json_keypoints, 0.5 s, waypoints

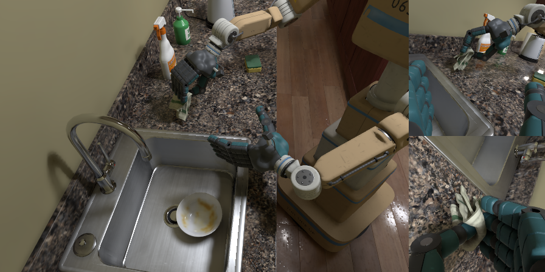R 628 -456 971, 74 -4 -67, 67 -13 73, 4, tips 0 -13 176, 43 16 183, 14 16 183, -14 16 183, -43 16 183. L 595 -168 989, 0 -99 -11, -97 -2 23, 156, tips 0 97 180, 43 -93 183, 14 -93 183, -14 -93 183, -43 -93 183. Camera 974 258 1650, -32 -56 -77, -81 58 -8
{"right": {"points": [539.9, -451.5, 1052.4, 620.5, -454.9, 962.8, 636.1, -458.1, 980.0], "thumb": [0.0, -12.9, 175.9], "index": [42.7, 16.4, 182.8], "middle": [14.2, 16.5, 182.8], "ring": [-14.2, 16.5, 182.8], "little": [-42.7, 16.4, 182.8]}, "left": {"points": [595.8, -48.4, 1001.7, 509.4, -169.5, 1008.6, 681.2, -165.8, 968.6], "thumb": [0.0, 96.6, 180.2], "index": [42.7, -93.4, 183.4], "middle": [14.2, -93.4, 183.4], "ring": [-14.2, -93.4, 183.4], "little": [-42.7, -93.4, 183.4]}}

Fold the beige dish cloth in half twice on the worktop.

{"right": {"points": [507.1, -449.2, 1039.1, 586.2, -452.0, 948.3, 599.9, -455.0, 962.5], "thumb": [0.0, -1.7, 171.6], "index": [42.7, 8.8, 179.9], "middle": [14.2, 8.9, 179.9], "ring": [-14.2, 8.8, 179.9], "little": [-42.7, 8.8, 179.8]}, "left": {"points": [596.3, -48.2, 1001.4, 509.9, -169.3, 1008.4, 681.7, -165.7, 968.4]}}
